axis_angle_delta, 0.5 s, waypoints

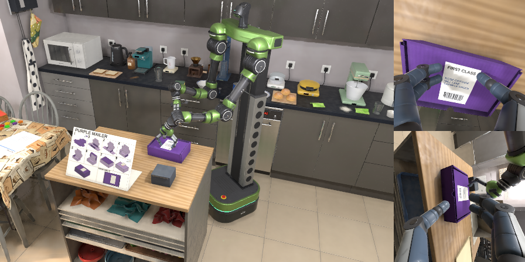R 508 -43 171, 37 82 -43, 36 30 88, 36, tips 0 -28 146, 12 26 147, -12 26 147. L 691 154 97, 0 0 -100, 74 -67 0, 61, tips 0 40 138, 12 -38 139, -12 -38 139. Base. Camera 1417 1689 1249, -45 -73 -52, -86 51 4

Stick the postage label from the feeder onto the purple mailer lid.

right position: -0.3 0.0 0.1; rotation: 0.09 -0.99 0.07 0.1; gripper: 6.0; thumb: 0.0 -1.2 0.0; index: 0.0 1.2 0.0; middle: 0.0 1.2 0.0
left position: -8.9 1.3 7.1; rotation: 0.02 0.01 -1.00 6.9; gripper: 6.1; thumb: 0.0 0.0 0.0; index: 0.0 0.0 -0.1; middle: 0.0 0.0 -0.1
base: 0.0 -0.1 0.0
